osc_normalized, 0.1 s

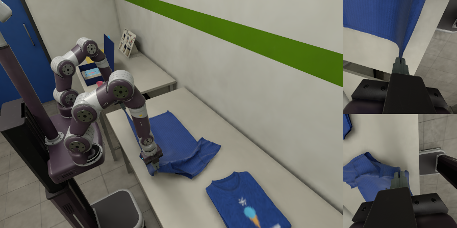R 332 -296 184, 11 -3 -99, -99 0 -11, 4. L 367 282 183, 17 5 -98, -98 1 -17, 2. Base. Camera 112 -907 1034, 37 69 -63, 86 -51 -5

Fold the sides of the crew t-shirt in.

[-0.056, -0.008, -0.056, 0.026, 0.070, 0.000, 1.00, -0.041, -0.006, -0.063, -0.018, 0.057, -0.001, 1.00, 0.000, 0.000, 0.000]
